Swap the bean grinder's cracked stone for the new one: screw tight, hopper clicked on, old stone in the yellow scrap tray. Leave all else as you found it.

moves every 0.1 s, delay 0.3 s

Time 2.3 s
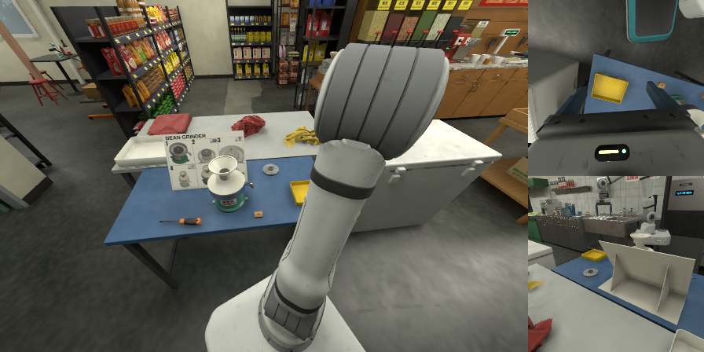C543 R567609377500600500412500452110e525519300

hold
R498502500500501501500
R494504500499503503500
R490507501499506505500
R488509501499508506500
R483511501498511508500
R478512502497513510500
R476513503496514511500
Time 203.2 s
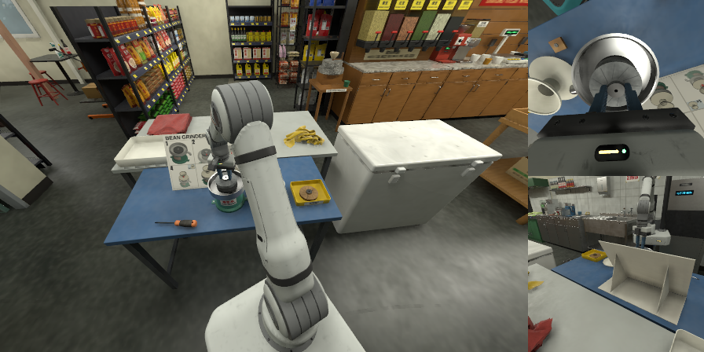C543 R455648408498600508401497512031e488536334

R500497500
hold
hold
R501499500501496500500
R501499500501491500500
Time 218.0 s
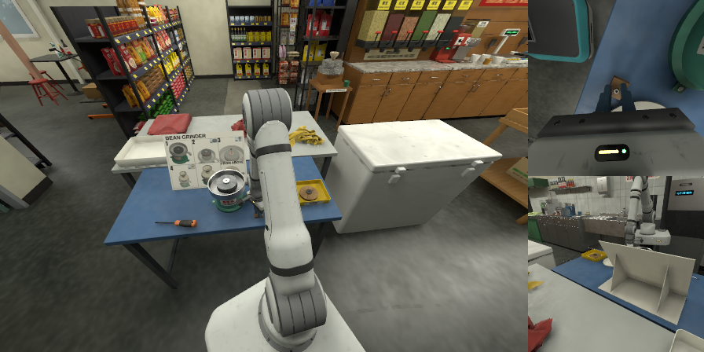C543 R492687384500600500437500578016e500543347

hold
R500500499500500500497
hold
hold
hold
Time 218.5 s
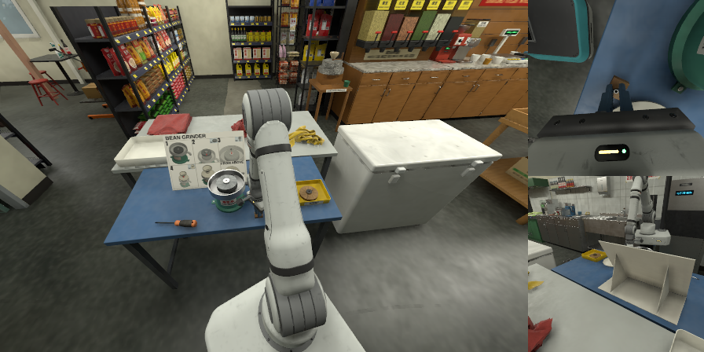C543 R492687384500600500437500578010e500543347

hold
R501499499
R501497499
R500495499
R500494499
R500492499
R500491500
R500491500
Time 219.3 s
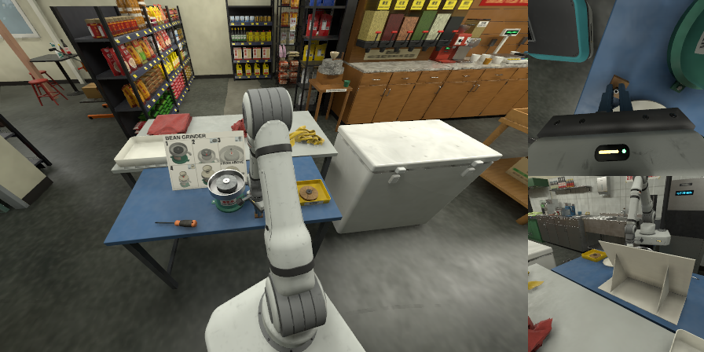C543 R492686384500600501437500578010e500542346

R500493500
R500495500
R500496501
hold
hold
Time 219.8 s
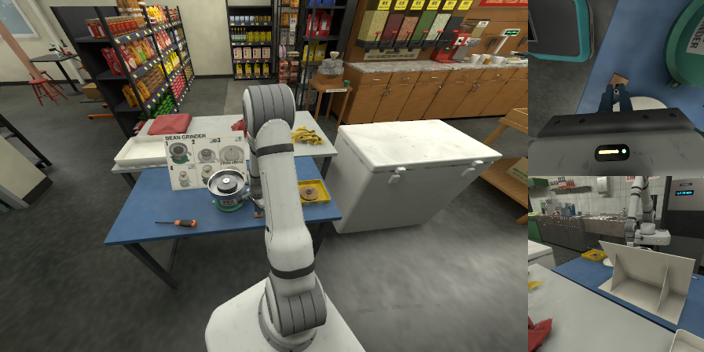C543 R492682383500600500437500578010e501539343

hold
R500494500
R500486500
R500478499
R500473498
R500465500
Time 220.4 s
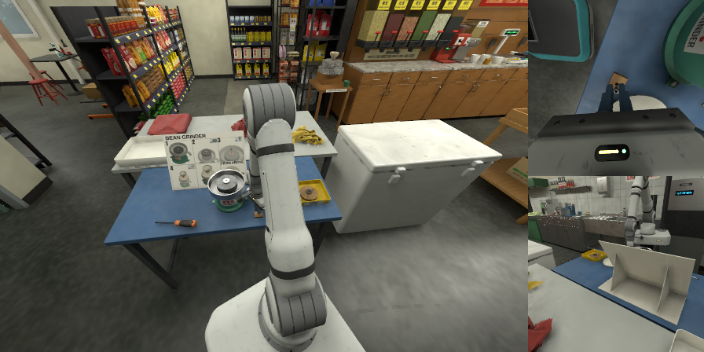C543 R492681384500600500437500578010e501539342

R500459501
R499456502
R498456502
R494457504
R488459507
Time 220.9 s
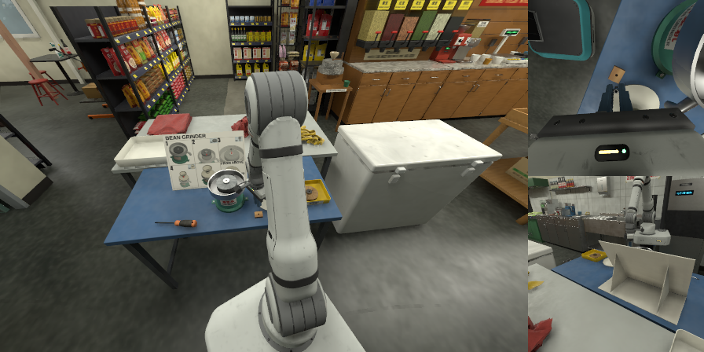C543 R492665384500600501437500578010e503530330

R479467512
R471476517
R467487520
R464495522
R464500523
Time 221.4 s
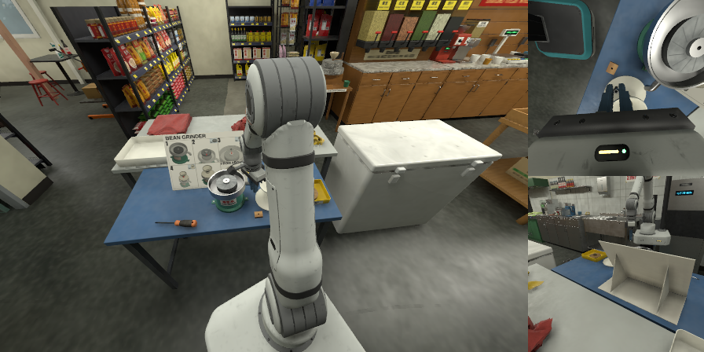C543 R487644387500600501437500578010e504524318

R463501524
R463502523
R463502522500500501500
R468505519
R475508515
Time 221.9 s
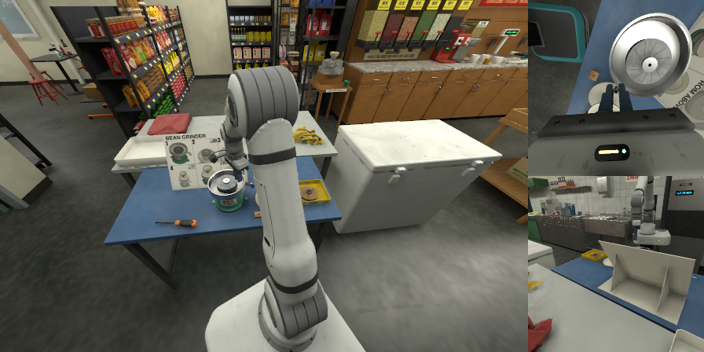C543 R470641398501600500437500578010e496529326

R485512509
R493512504
R498509501
hold
hold
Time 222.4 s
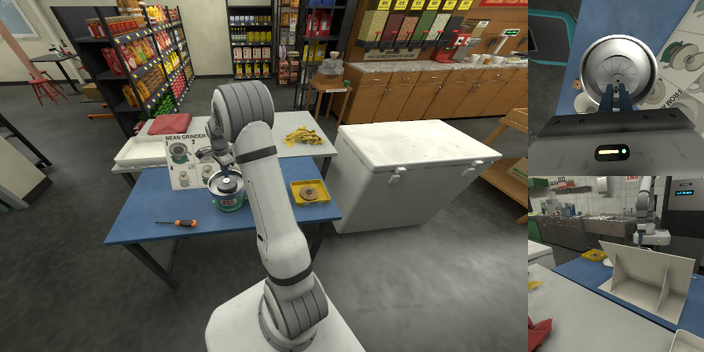C543 R455644407500600500437500578010e488537335

hold
R501500500
R501501500
R500502499
R499503499
R499503499
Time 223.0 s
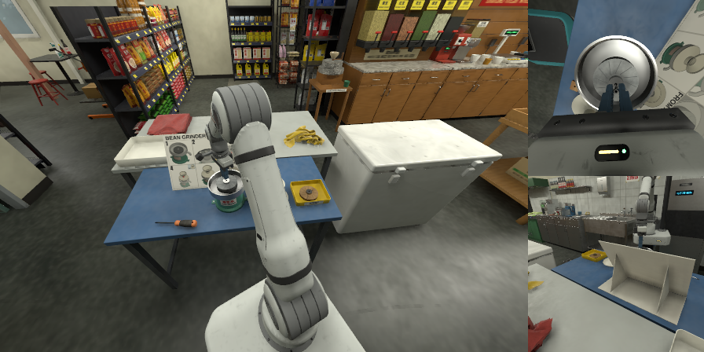C543 R455647408500600500437500578010e488538336

R500504500
R500504500
R499503499
R499502499
R500501499
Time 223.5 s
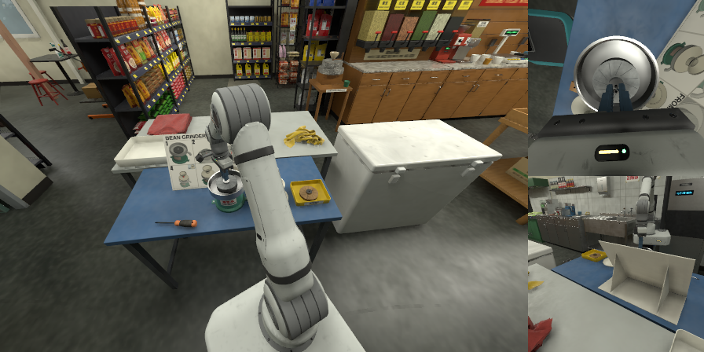C543 R454648407500600500437500578010e487538337

hold
hold
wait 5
R500501500
hold
R500502500
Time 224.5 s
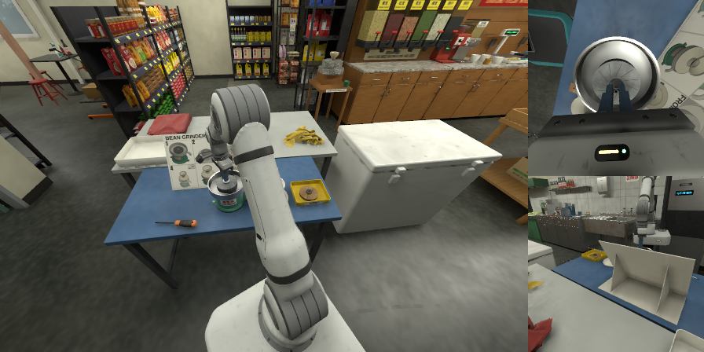C543 R454649407500600500437500578010e487538337

R500502501
hold
hold
hold
hold
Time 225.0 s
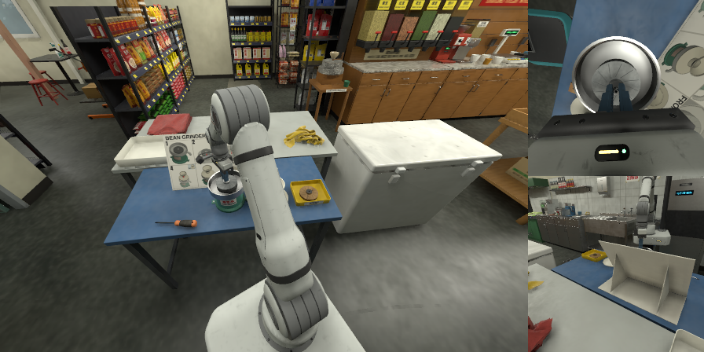C543 R454650407500600500437500578010e487539337

hold
R501501499
R501502499
R500502499
R500502500
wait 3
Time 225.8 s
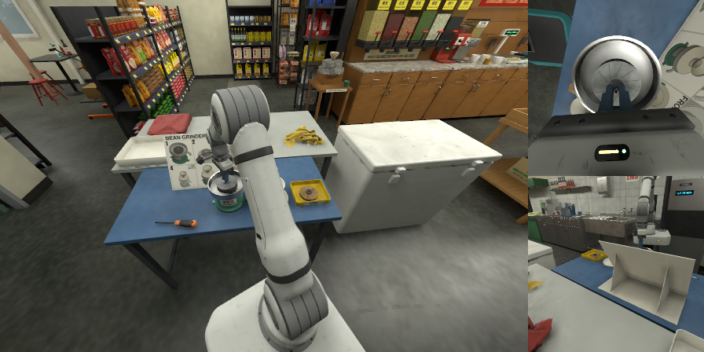C543 R454651407500600500437500578010e487539338

hold
hold
R500500499500508500500
R500500499500516500500
R500500500500520500500
R501500500500520500500
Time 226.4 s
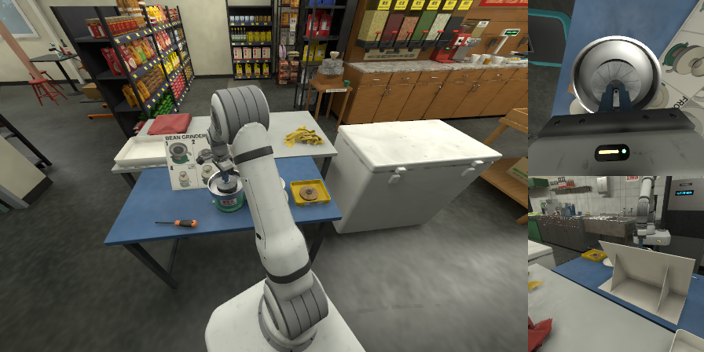C543 R454651407500600500438499578010e487539338

R501500500500520500500
R501499500499519500500
R501499499499519500500
R501499499500520500500
R501500499500520499500
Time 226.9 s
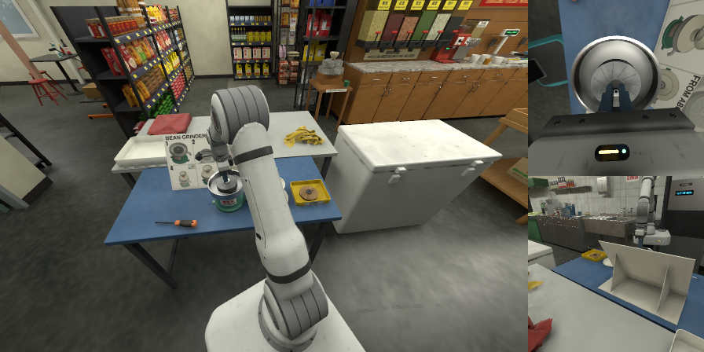C543 R454651407500600501468499595010e487539338

R501500499500520499500
R501500499500520500500
R501500499500520500500
R501500499500519500500
R501500499499519500500
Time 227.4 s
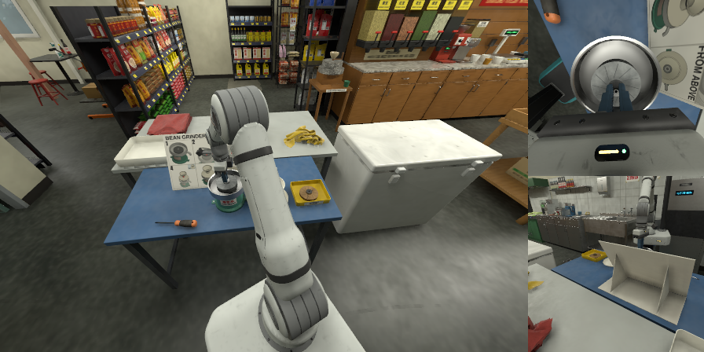C543 R454651407500600501502499600010e487539338

R501499499499520500500
R501499498500520500500
R501499498500520500500
R501499498500520500500
R501499498499520499500
